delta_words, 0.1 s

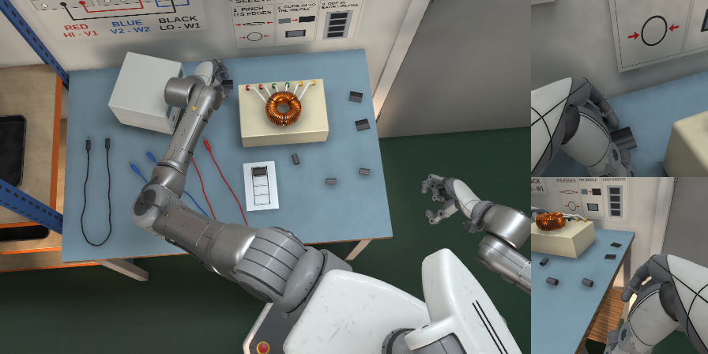R 384 1290 334, -58 82 -4, -7 0 100, 27, tips 15 21 122, 17 81 123, 7 47 80, -11 43 71. L -142 1377 722, 45 89 3, 7 0 -100, 21, tips 15 -25 122, 17 -77 124, 6 -47 80, -11 -43 71. Base. Camera 1382, -2 95 30, 100 2 0

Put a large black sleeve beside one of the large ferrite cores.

R right 0 close 1t500500500i500499500m500500500r500500499 L right 0 tipaway 0 close 4t501496500i500504500m500500500r500501500 B500500500
